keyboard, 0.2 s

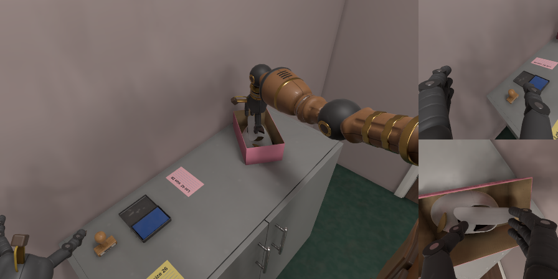R 146 700 887, -1 98 21, -6 -21 98, 74, tips 0 -46 145, 23 45 147, 0 45 146, -23 45 147. L -370 512 302, -26 31 92, 91 39 13, 126, tips 0 76 145, 23 -74 147, 0 -74 147, -23 -74 147. Camera 788, -3 67 75, 100 5 0

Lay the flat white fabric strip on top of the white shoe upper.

R> d1 r9 s3 z17 thumb 0 -11 0 index 0 11 0 middle 0 11 0 ring 0 11 0 L> d1
